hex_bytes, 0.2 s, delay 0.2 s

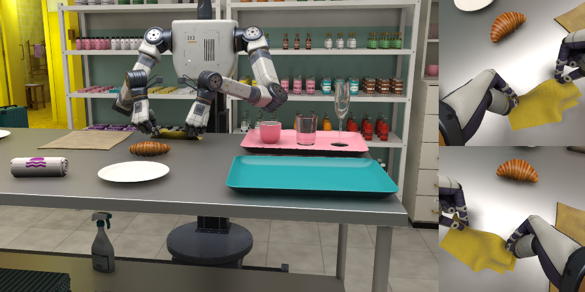R -245 361 1677, 43 85 30, -22 42 -88, 0, tips 15 38 124, 16 52 126, 7 45 62, -10 43 55, -22 42 51. L -118 362 1644, -24 85 47, 23 -42 88, 0, tips 15 -34 124, 17 -48 125, 6 -45 63, -10 -43 56, -22 -42 51. Base. Camera 1288, 0 24 97, 100 1 0

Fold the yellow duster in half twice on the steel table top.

7E67C6830800800800FFF800800800800800800800800800800800800800800800800800800800800800FFF800800800800800800800800800800800800800800800800800800
